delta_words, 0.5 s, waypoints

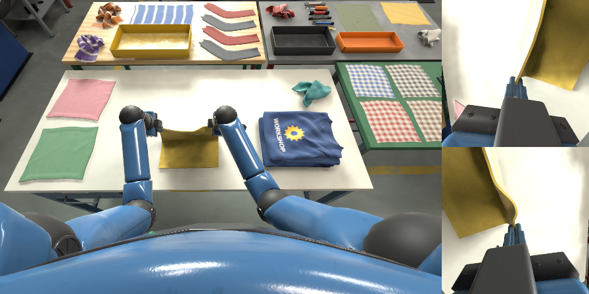R -22 742 492, -17 90 39, 3 -39 92, 3. L -273 741 488, 9 92 39, 3 39 -92, 3. Base. Head 0 62. Camera 1666, 0 88 47, 100 0 0

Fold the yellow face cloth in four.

R right 2 down 10 near 61 tipaway 9 cw 1 close 3 L right 1 down 10 near 63 tipaway 10 close 3 B500500500
